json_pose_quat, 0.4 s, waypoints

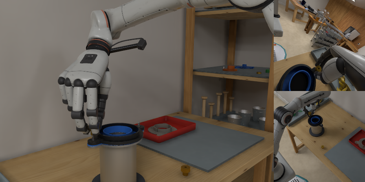R 596 225 194, -2 3 -100, -55 83 4, 18, tips 21 46 177, 34 85 178, 8 86 177, -14 61 79, -31 59 72. Base. Camera 27 574 404, 74 -64 -18, -65 -76 0
{"arm": {"position": [0.596, 0.225, 0.194], "rotation": [0.007, 0.288, -0.957, -0.019], "gripper": 0.018, "thumb": [0.021, 0.046, 0.177], "index": [0.034, 0.085, 0.178], "middle": [0.008, 0.086, 0.177], "ring": [-0.014, 0.061, 0.079], "little": [-0.031, 0.059, 0.072]}, "base": [0.000, 0.000, 0.000]}

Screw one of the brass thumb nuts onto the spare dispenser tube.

{"arm": {"position": [0.593, 0.225, 0.187], "gripper": 0.003, "thumb": [0.023, 0.060, 0.173], "index": [0.032, 0.077, 0.176], "middle": [0.008, 0.081, 0.175], "ring": [-0.014, 0.062, 0.079]}}
